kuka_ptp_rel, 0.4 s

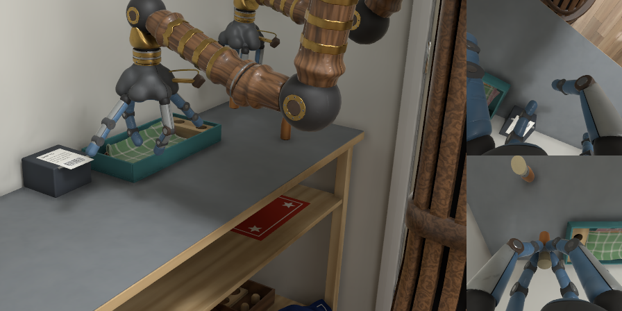R joints -9 27 18 75 -6 -95 -61, 757 -267 157, 10 2 -99, 60 80 8, 17, tips 0 -17 179, 18 0 179, 0 20 179, -19 0 179. L joints -17 3 20 107 -1 -110 -8, 548 262 159, 0 0 -100, -100 7 0, 50, tips 0 35 179, 146 0 157, 0 -35 179, -145 0 158. Torso joints 609. Base. Camera -530 1217 700, 61 -70 -37, -75 -66 3

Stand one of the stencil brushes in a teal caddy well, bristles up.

R: PTP_REL {A1 -3.33, A2 8.65, A3 -1.55, A4 -14.16, A5 -1.99, A6 5.65, A7 6.42}
R: GRIP(2.0)
L: PTP_REL {A1 -0.02, A2 -0.10, A3 -0.01, A4 0.21, A5 0.03, A6 -0.08, A7 0.04}
